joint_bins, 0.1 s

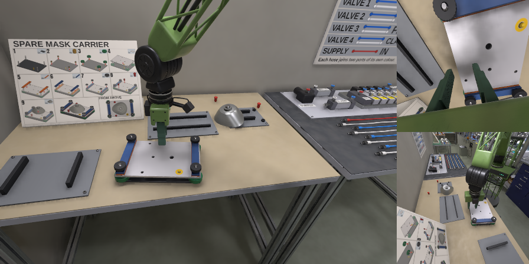R joints -15 45 97 1 38 143, 871 216 48, 0 1 -100, -77 63 1, 41. Torso joints 641. Base. Camera 440 495 446, 57 -58 -58, -68 -73 6

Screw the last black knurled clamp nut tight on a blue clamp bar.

128 128 128 128 128 128 100 128 128 128 132
